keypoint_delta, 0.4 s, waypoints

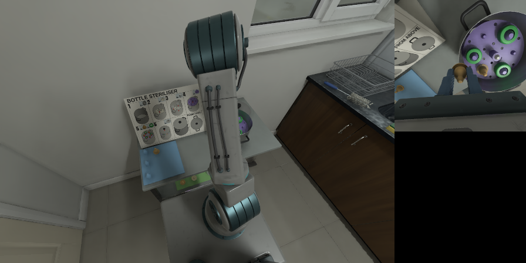R 110 560 556, 0 100 0, 98 0 -18, 23. Base. Head -18 52. Camera 781, 0 79 61, 100 0 0

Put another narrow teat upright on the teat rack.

R568512540511499497488499501 B500500500 E500500
